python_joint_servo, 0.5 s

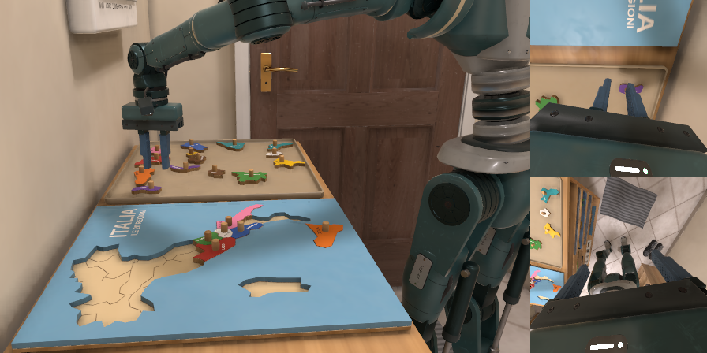R joints 96 34 -61 118 -69 115 -90, 332 -120 386, 0 0 -100, 0 -100 0, 110. L joints 29 82 -44 76 -93 74 -52, 370 596 85, 0 0 -100, 68 73 0, 27. Torso joints 497. Base. Camera -531 973 375, 77 -55 -32, -59 -81 0
right.servo_j([1.674, 0.596, -1.067, 2.065, -1.201, 2.011, -1.566])
right.gripper.move(0.110)
left.servo_j([0.499, 1.431, -0.771, 1.328, -1.627, 1.286, -0.904])
left.gripper.move(0.027)
torso.move(0.497)
base.move(0.000, 0.000, 0.000)

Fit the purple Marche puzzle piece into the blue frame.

right.servo_j([1.672, 0.596, -1.069, 2.068, -1.203, 2.009, -1.566])
left.servo_j([0.660, 1.237, -0.804, 1.134, -1.763, 1.359, -1.059])
torso.move(0.499)
